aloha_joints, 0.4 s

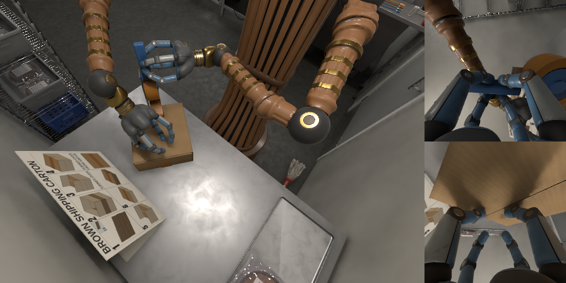R joints 44 82 -106 89 117 -52 -109, 712 -86 1013, -5 62 -79, -75 49 44, 59, tips 0 -43 181, 43 -2 182, 0 36 179, -36 0 179. L joints 15 70 -112 125 -30 -74 134, 561 -262 1194, 75 -67 -2, -43 -45 -78, 22, tips 0 22 175, 21 5 175, -4 -20 175, -20 -7 174. Torso joints 454. Base. Camera 905 207 1700, -41 -18 -89, -56 82 9
[0.263, 1.215, -1.963, 2.183, -0.524, -1.286, 2.336, 0.11, 0.000, 0.022, 0.175, 0.021, 0.005, 0.175, -0.004, -0.020, 0.175, -0.020, -0.007, 0.174, 0.775, 1.424, -1.843, 1.557, 2.038, -0.913, -1.906, 0.30, 0.000, -0.043, 0.181, 0.043, -0.002, 0.182, 0.000, 0.036, 0.179, -0.036, 0.000, 0.179, 0.454, 0.000, 0.000, 0.000]

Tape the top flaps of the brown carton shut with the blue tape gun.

[0.302, 1.227, -1.973, 2.189, -0.529, -1.255, 2.354, 0.04, -0.005, -0.002, 0.160, -0.005, -0.019, 0.156, 0.019, 0.008, 0.154, 0.009, 0.019, 0.152, 0.754, 1.382, -1.768, 1.282, 2.175, -1.283, -2.392, 0.28, 0.000, -0.038, 0.180, 0.048, -0.004, 0.183, 0.000, 0.036, 0.179, -0.036, 0.000, 0.179, 0.454, 0.000, 0.000, -0.001]
